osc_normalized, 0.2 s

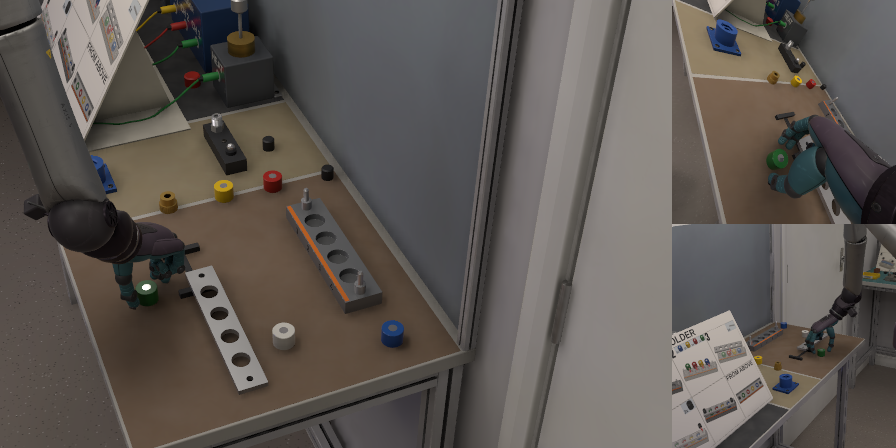R 468 13 27, 0 0 -100, 70 71 0, 46, tips 15 16 125, 24 77 126, 6 78 125, -10 40 66, -21 39 60. Base. Camera 391 -1077 1021, 24 73 -64, 95 -30 1

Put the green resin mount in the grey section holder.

[0.000, 0.000, 0.000, 0.000, 0.000, 0.000, 0.07, 0.000, 0.023, 0.001, -0.001, -0.022, 0.001, -0.003, -0.017, 0.000, 0.000, 0.000, 0.000, 0.000, 0.000, 0.000, 0.000, 0.000, 0.000]
